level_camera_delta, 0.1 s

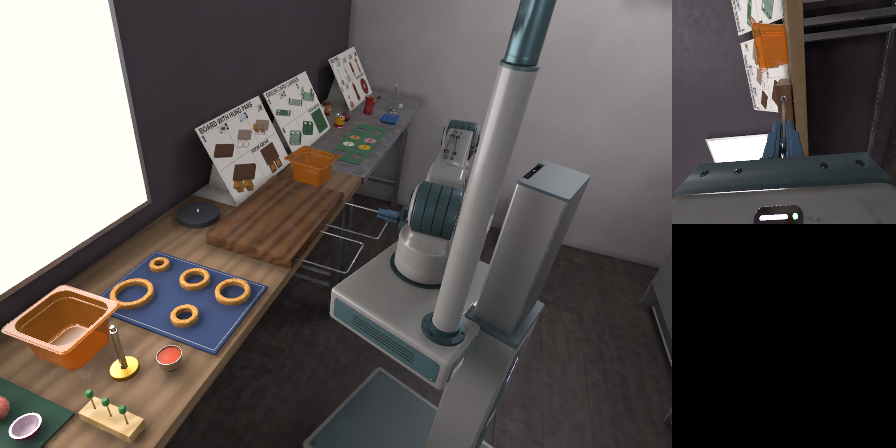R 214 809 1310, -93 -1 37, -2 100 -1, 6. Base. Camera 833, 4 55 83, 100 -7 0

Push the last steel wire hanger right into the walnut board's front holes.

R475499511500499500494
